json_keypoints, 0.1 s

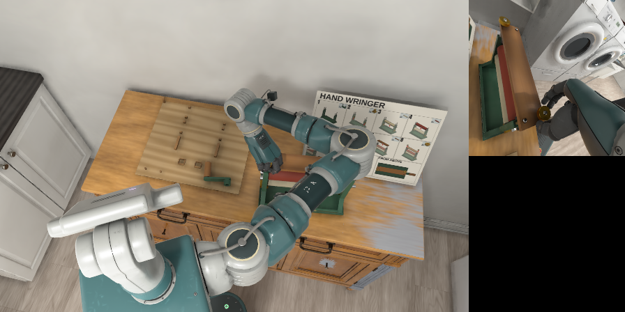R 373 -349 257, -2 0 -100, -92 -39 1, 31, tips 15 23 124, 24 70 125, 6 69 125, -10 40 66, -21 39 60. Base. Camera -107 -113 1256, 47 -13 -88, -30 -95 -2
{"arm": {"points": [374.8, -349.2, 377.4, 396.6, -338.9, 257.0, 349.3, -359.0, 257.8], "thumb": [14.8, 23.2, 124.4], "index": [23.6, 70.0, 125.2], "middle": [6.3, 69.3, 125.4], "ring": [-9.6, 40.3, 65.9], "little": [-21.2, 39.2, 59.8]}, "base": [0.0, 0.0, 0.000]}

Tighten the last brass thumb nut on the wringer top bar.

{"arm": {"points": [374.3, -349.9, 377.7, 392.7, -341.3, 257.6, 353.9, -357.8, 257.9], "thumb": [15.4, 27.7, 124.3], "index": [23.6, 66.1, 125.2], "middle": [6.7, 64.9, 125.4], "ring": [-9.6, 40.3, 66.0], "little": [-20.9, 39.1, 59.7]}}
